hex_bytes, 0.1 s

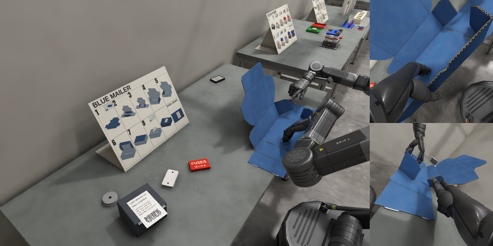R 606 751 1200, -29 93 -24, -70 -38 -61, 0, tips 56 104 74, 27 144 97, 5 40 64, -10 38 59, -24 37 54. L 513 743 858, 12 98 -14, 65 -19 -73, 71, tips 20 -18 127, 21 -104 125, 4 -103 124, -13 -107 122, -28 -104 102. Base. Camera 1550, 0 60 80, 100 -1 0

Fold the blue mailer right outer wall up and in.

8727877E97B77C3879FFF8008008008008008008008008008008008008008008008008008008008008003F2800800800800800800800800800800800800800800800800800800
